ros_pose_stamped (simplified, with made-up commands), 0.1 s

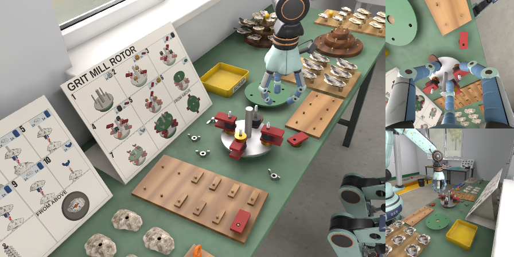R 383 160 894, -1 0 -100, -43 90 0, 45, tips 0 -31 147, 26 15 147, -26 15 147. Base. Camera 200 930 1441, 39 -66 -65, -88 -47 -6
pose: {position: {x: 0.3833, y: 0.1600, z: 0.8942}, orientation: {x: 0.223, y: -0.975, z: 0.000, w: 0.004}}
gripper: {position: 0.0453}
thumb: {thumb_x: 0.0000, thumb_y: -0.0310, thumb_z: 0.1467}
index: {index_x: 0.0263, index_y: 0.0154, index_z: 0.1466}
middle: {middle_x: -0.0263, middle_y: 0.0153, middle_z: 0.1466}
base: {forward: 0.0000, left: 0.0000, turn_left: 0.000}

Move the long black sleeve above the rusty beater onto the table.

pose: {position: {x: 0.4226, y: 0.1628, z: 0.8942}, orientation: {x: 0.068, y: -0.998, z: -0.001, w: -0.001}}
gripper: {position: 0.0450}
thumb: {thumb_x: 0.0000, thumb_y: -0.0306, thumb_z: 0.1467}
index: {index_x: 0.0257, index_y: 0.0151, index_z: 0.1459}
middle: {middle_x: -0.0268, middle_y: 0.0149, middle_z: 0.1465}
base: {forward: -0.0001, left: 0.0001, turn_left: 0.000}
